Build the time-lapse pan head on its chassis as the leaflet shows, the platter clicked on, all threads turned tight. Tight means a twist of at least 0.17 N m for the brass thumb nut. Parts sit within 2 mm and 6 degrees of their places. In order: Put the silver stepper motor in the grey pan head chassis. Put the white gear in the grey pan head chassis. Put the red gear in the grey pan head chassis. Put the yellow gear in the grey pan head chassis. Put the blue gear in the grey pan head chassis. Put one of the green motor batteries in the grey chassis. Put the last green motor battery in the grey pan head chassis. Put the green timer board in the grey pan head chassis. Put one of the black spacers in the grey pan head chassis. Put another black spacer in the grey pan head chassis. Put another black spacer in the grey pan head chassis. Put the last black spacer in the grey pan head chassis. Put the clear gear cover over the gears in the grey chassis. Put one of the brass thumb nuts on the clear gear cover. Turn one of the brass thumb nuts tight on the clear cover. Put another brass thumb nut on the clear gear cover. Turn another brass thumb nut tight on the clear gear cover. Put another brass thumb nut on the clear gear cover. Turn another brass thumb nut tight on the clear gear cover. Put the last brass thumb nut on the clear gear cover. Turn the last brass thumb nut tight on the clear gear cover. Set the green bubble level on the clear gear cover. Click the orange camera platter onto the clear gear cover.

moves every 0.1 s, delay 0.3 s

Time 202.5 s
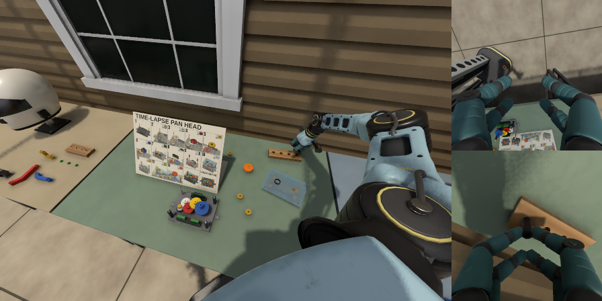C548 R592653391492597523406500466008t518489630i519513631m481506628r481494628e593560314 L374576211500600500410500543040t519528631i519472631m481472631r481527631e405552148 E470548

R491463493500499500500
R482461487500497500500
R469465479500495500500
R458470472499493500500
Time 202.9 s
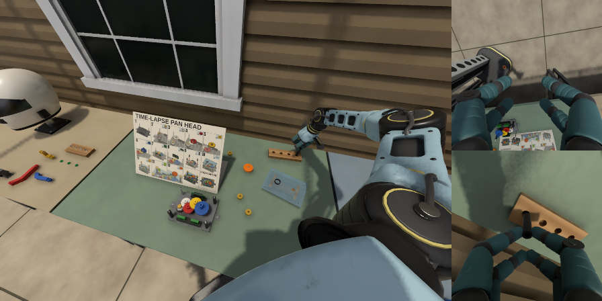C548 R591645390492597523406500465008t518489630i519513631m481506628r481494628e598557310 L374576211500600500410500543040t519528631i519472631m481472631r481527631e405552148 E470548

R447477466499492500500
R440482461499491500500
R436485459500491501500i499486494m500494497
R435486458499490501500
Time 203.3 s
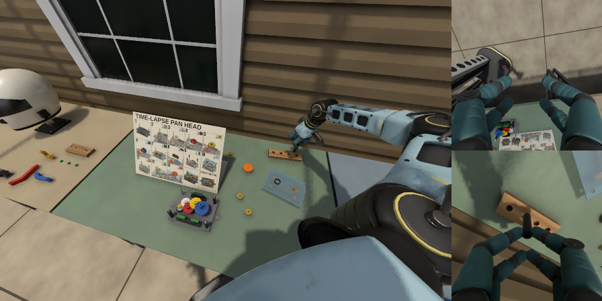C548 R579635383491597522409501459008t518489630i519513631m481506628r481494628e604555302 L374576211500600500410500543040t519528631i519472631m481472631r481527631e405552149 E470548

R435486457499490501500
R435486457499490501500i499486494
R435486457499490501500i499486494
R434487457499490501500i499486494
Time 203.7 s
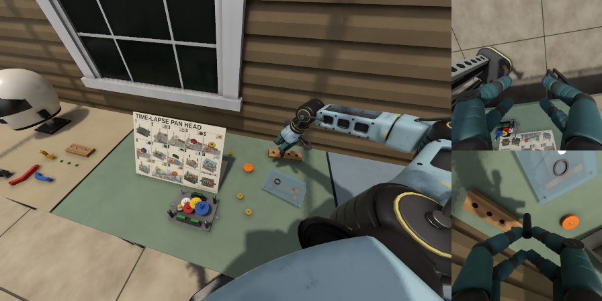C548 R557630370489597521413501450008t518489630i519513631m481506628r481494628e607555298 L374576211500600500410500543040t519528631i519472631m481472631r481527631e405552149 E470548

R433488459499490500500i499486494
R432490461499490500500i499486494e477494530 Le499500500
R430493467499489501500i499486494
R429496472499489501500i498486494
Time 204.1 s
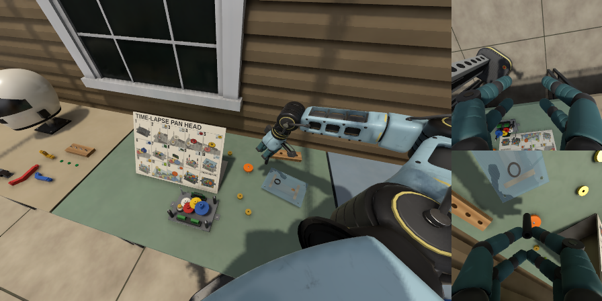C548 R535625356486597520419501441008t518489630i519513631m481506628r481494628e604554303 L374576211500600500410500543040t519528631i519472631m481472631r481527631e405552149 E470548

R426499477499490501500i498486494
R424501481499490501500i498486494
R423502484500490501500i498486494e432484540 Le499500500
R423502484500490501500i498486494e428483534
